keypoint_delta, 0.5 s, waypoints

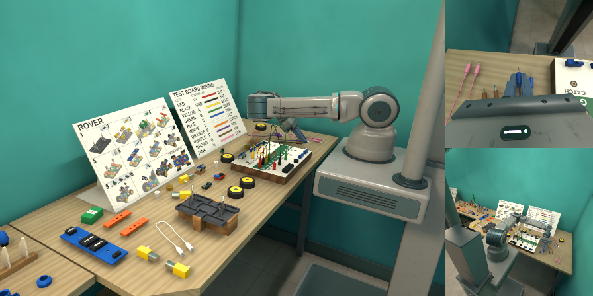R 382 559 1492, 66 71 -25, -36 0 -93, 10. Base. Camera 609, 1 38 93, 100 -2 0

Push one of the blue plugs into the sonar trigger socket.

R510418450470521583500521601 B500500500
